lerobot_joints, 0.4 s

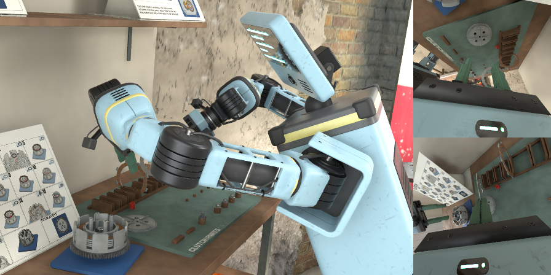R joints 133 28 -91 122 -121 68 -60, 504 7 206, 65 39 -65, -6 -83 -56, 1. L joints 134 50 -95 89 -54 80 96, 538 213 206, -1 -51 -86, 84 -47 27, 44. Torso joints 408. Base. Camera -59 1377 602, 31 -92 -24, -94 -34 9
{"right_j1.pos": 132.6, "right_j2.pos": 28.3, "right_j3.pos": -91.2, "right_j4.pos": 122.2, "right_j5.pos": -121.2, "right_j6.pos": 68.0, "right_j7.pos": -59.5, "right_grip.pos": 1, "left_j1.pos": 134.3, "left_j2.pos": 50.3, "left_j3.pos": -94.6, "left_j4.pos": 89.2, "left_j5.pos": -54.4, "left_j6.pos": 80.0, "left_j7.pos": 96.0, "left_grip.pos": 40, "t1.pos": 407.7, "forward.pos": 0.0, "left.pos": 0.0, "turn_left.pos": 0.0}

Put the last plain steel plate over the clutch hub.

{"right_j1.pos": 126.4, "right_j2.pos": 21.3, "right_j3.pos": -88.9, "right_j4.pos": 118.7, "right_j5.pos": -130.6, "right_j6.pos": 63.3, "right_j7.pos": -48.9, "right_grip.pos": 0, "left_j1.pos": 129.7, "left_j2.pos": 47.5, "left_j3.pos": -91.0, "left_j4.pos": 89.7, "left_j5.pos": -49.8, "left_j6.pos": 74.4, "left_j7.pos": 92.1, "left_grip.pos": 40, "t1.pos": 408.9, "forward.pos": 0.0, "left.pos": 0.0, "turn_left.pos": 0.0}
